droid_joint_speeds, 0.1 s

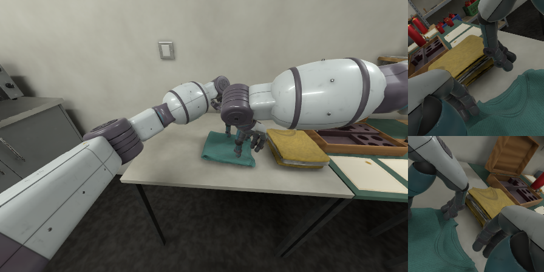R joints 144 38 -108 119 72 -103 135, 693 -147 82, 1 1 -100, 55 -84 0, 65, tips 21 16 153, 30 100 154, 6 101 154. L joints 115 12 -70 63 102 -78 -53, 840 -137 50, -1 0 -100, 19 98 -1, 65, tips 21 -16 153, 30 -100 155, 6 -101 155. Torso joints 277. Base. Head 3 35. Camera 267 5 442, 82 4 -57, 5 -100 0

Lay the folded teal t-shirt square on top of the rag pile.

[-0.08, -0.07, 0.01, -0.04, -0.06, -0.05, 0.41, 0.45, 0.000, 0.000, 0.000, 0.000, 0.000, 0.000, 0.000, 0.000, 0.000, 0.02, -0.08, 0.02, -0.16, 0.08, -0.16, -0.16, 0.45, 0.000, 0.000, 0.000, 0.000, 0.000, 0.000, 0.000, 0.000, 0.000, 0.000, 0.000, 0.000, 0.00, 0.00, 0.00]
